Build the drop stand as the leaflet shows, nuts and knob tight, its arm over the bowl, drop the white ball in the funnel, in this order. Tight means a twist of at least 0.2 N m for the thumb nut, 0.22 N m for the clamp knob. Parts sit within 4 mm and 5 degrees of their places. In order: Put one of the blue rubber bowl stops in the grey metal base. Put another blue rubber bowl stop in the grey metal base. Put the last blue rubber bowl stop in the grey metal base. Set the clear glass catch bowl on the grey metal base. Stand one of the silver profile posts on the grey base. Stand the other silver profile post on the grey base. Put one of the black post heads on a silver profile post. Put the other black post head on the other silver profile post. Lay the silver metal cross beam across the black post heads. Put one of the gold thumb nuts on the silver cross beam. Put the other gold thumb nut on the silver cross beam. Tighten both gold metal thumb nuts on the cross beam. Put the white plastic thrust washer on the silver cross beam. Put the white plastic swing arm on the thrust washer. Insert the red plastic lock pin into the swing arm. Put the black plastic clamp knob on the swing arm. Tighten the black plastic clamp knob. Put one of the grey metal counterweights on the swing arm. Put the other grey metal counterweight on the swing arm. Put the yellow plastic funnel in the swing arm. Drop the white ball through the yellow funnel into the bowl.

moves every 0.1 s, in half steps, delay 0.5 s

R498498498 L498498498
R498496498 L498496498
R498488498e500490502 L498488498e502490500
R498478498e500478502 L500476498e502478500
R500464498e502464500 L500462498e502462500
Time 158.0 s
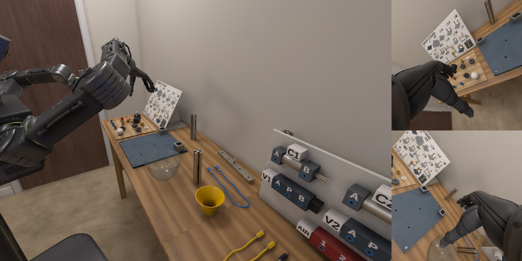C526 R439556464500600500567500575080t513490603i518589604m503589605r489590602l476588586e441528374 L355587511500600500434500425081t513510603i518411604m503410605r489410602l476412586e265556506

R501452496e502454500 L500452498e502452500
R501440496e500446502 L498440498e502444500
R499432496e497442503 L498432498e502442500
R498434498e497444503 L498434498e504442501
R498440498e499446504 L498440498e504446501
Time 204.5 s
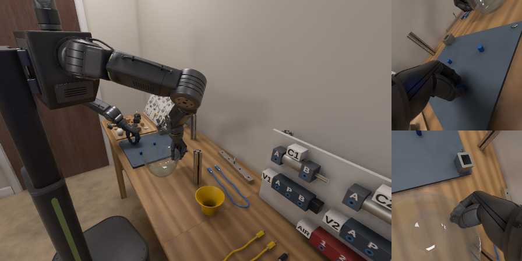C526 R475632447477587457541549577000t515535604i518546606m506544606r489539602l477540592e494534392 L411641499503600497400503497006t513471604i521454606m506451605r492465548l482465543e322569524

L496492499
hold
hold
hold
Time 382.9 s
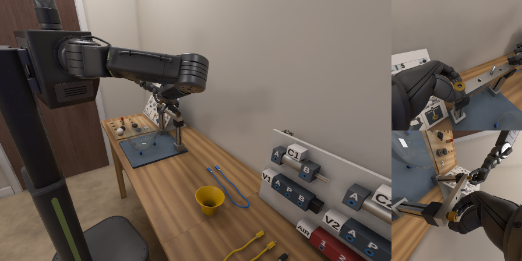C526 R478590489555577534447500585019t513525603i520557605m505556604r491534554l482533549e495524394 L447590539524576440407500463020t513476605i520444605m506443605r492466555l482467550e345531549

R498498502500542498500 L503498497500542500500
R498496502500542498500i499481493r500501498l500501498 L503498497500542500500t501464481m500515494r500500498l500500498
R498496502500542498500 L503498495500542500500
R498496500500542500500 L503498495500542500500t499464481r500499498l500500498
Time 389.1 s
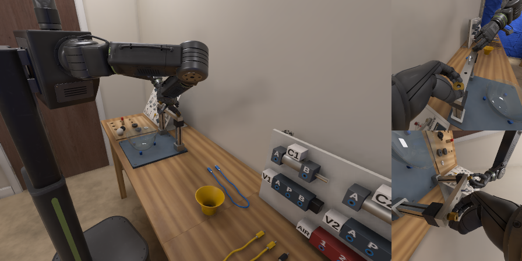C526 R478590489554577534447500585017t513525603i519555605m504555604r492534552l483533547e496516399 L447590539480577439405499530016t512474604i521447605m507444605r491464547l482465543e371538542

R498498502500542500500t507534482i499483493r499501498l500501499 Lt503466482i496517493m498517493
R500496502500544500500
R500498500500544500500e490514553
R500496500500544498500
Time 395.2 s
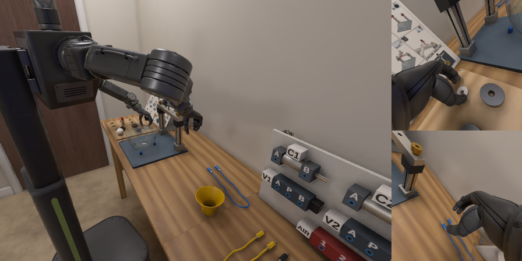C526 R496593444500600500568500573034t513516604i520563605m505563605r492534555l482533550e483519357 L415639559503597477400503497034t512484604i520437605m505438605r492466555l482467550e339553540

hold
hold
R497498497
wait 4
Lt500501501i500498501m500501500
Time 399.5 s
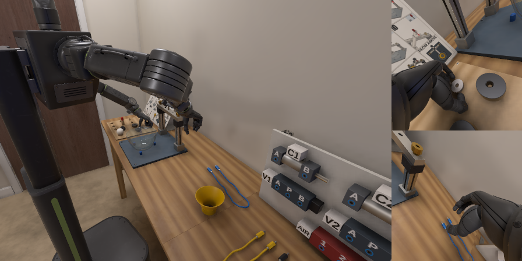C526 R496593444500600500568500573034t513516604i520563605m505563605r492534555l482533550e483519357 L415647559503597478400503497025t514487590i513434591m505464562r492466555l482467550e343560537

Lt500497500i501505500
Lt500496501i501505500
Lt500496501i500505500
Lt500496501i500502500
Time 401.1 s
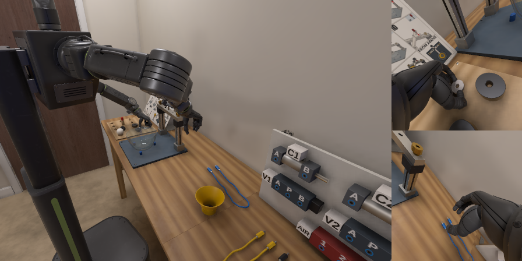C526 R496593444500600500568500573034t513516604i520563605m505563605r492534555l482533550e483519357 L415647559503597478400503497014t515480590i515444592m505463557r492466552l482467547e343560537

L498478500
L496476499t499499499i500505499r500499499
L496480499i500504499m500500501r500499500l500500501
Lm500501502r500500501
hold
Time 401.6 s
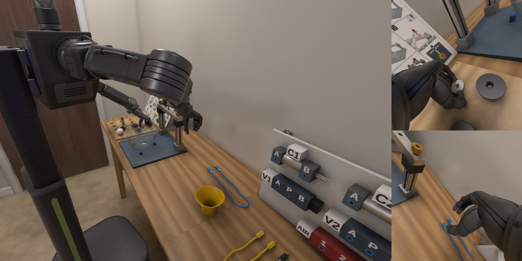C526 R496593444500600500568500573034t513516604i520563605m505563605r492534555l482533550e483519357 L415646559503597478400503497014t515480591i515444592m505463555r492466549l482466544e343559537

L500498500
hold
hold
L500488498
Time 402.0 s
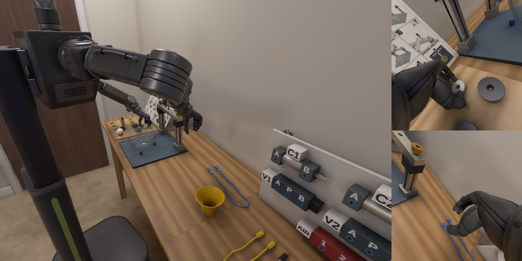C526 R496593444500600500568500573034t513516604i520563605m505563605r492534555l482533550e483519356 L415644559503597478400503497014t514480591i514444592m505463554r492465549l482466544e341557538

L503472495e497476514
L513442488500500502500
L519410478499500504500
L527382469499500504500
L530364468499500504500
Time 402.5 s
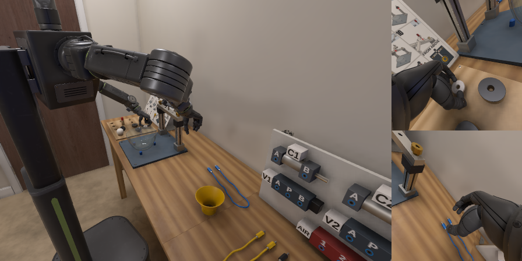C526 R496593444500600500568500573034t513516604i520563605m505563605r492534555l482533550e483519356 L415643559504597478400503497014t514480591i514444592m505463556r492465550l482466545e341557538

L532356466499500504500i501505498e488400534
L534354465499500506500t500498498
L537354463t500497498m500499499r500499499
L538356465499500506500l500499499
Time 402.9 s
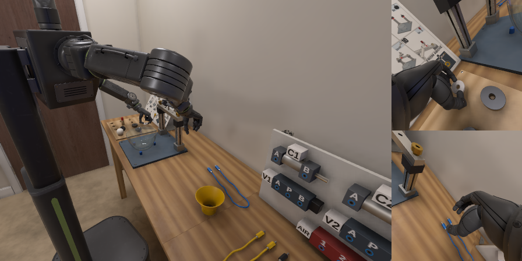C526 R496593444500600500568500573034t513516604i520563605m505563605r492534555l482533550e483519357 L417636558503597478400502496014t514480591i514444592m505463556r492465550l482466545e339551542

L543364460m500499498
L550378451499500506500r500500499
L565400436e554450508
L581426419499502506500e579456505
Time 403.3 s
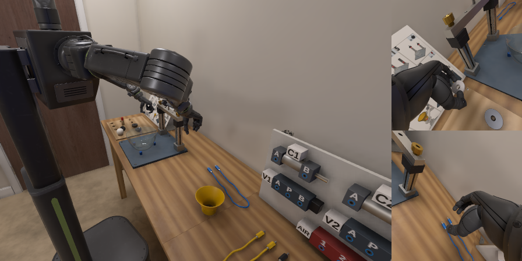C526 R496593444500600500568500573034t513516604i520563605m505563605r492534555l482533550e483519356 L422616553501598478400500496014t514480591i514445592m505463556r492465550l482466545e336535548

L594446408e596464501
L601458401499502504500e610472493
L604466400499500504500t500498498e614476486
L602470399499500504500t499499499i500504499m500501501r500500501
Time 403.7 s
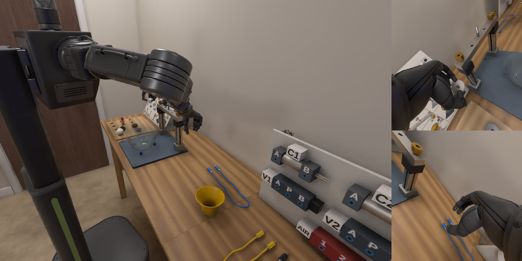C526 R496593444500600500568500573034t513516604i520563605m505563605r492534555l482533550e483519356 L429591546498598478400497496014t514480591i515444592m505462554r492464549l481465544e337523550

L592486408499500504500m500501502l501501501
L576508423
L551524444
L528532467500500500500t500498498i501505498
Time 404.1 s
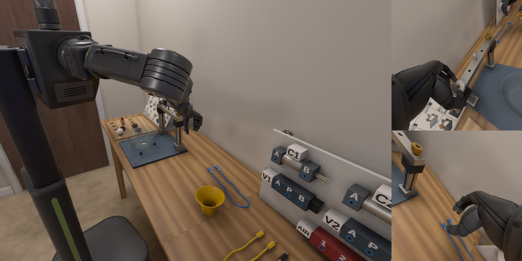C526 R496593444500600500568500573034t513516604i520563605m505563605r492534555l482533550e483519357 L443581533495597477400494497014t514480591i515444592m505462554r492465549l481465544e351517550

L509524486
L499514496m500500499
Lt500499499i501503499m500499500
Lm500500501
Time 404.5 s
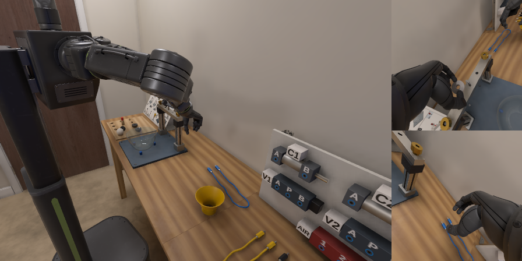C526 R496593444500600500568500573034t513516604i520563605m505563605r492534555l482533550e483519356 L458578519492597477400491497014t514480591i514444592m505463556r492465549l482466545e369515546

Li501504498r500501501l500500501
Li500504498
hold
hold
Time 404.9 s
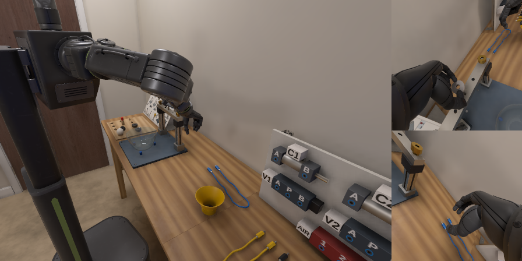C526 R496593444500600500568500573034t513516604i520563605m505563605r492534555l482533550e483519356 L463582513492597477400491497014t514480590i514444592m505463556r492465550l482466545e374517544

L496498501
L495498503
hold
hold
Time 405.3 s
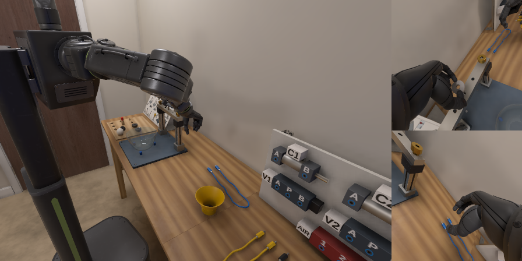C526 R496593444500600500568500573034t513516604i520563605m505563605r492534555l482533550e483519356 L463583513492597477400491497014t514480590i515445592m505463557r492465550l482466546e374518544

hold
L496500499
L496502501492498500500
L496506501485498501500
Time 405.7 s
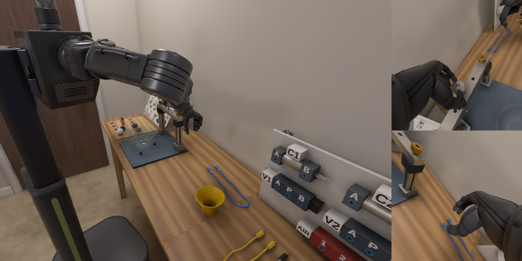C526 R496593444500600500568500573034t513516604i520563605m505563605r492534555l482533550e483519356 L463583514492597477400491497014t514481591i514445592m505463557r492466551l482466546e374518544

L495510503482500500500
L496514501485500501500
L496516501
L496518499e505512497
L497524497498500500500e505508497
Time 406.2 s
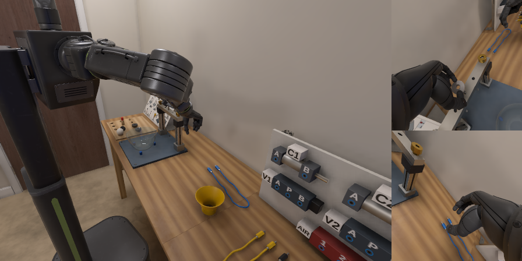C526 R496593444500600500568500573034t513516604i520563605m505563605r492534555l482533550e483519356 L463583514492597477400491497014t514481591i514445592m505463557r492466551l482466546e374518544

L497532497
L496538499
L498538500
L496532499
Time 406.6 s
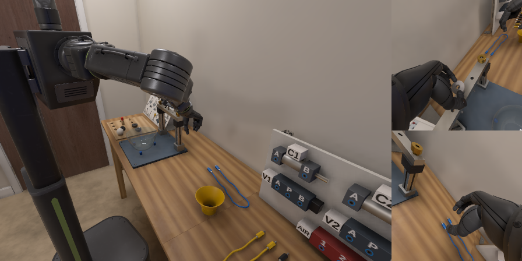C526 R496593444500600500568500573034t513516604i520563605m505563605r492534555l482533550e483519356 L463585514491594468401490497014t514481591i514445592m505463557r492466551l482466546e373522544

L496524499
L496514501
hold
hold
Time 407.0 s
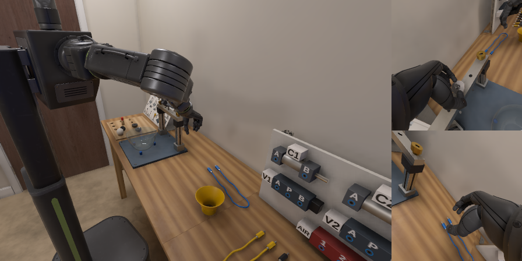C526 R496593444500600500568500573034t513516604i520563605m505563605r492534555l482533550e483519356 L463590514491594467401490497014t514481591i514445592m505463557r492466551l482466546e374524544

hold
Lt500499499i501503499
Li500501500
L496498499t500501500i500499500
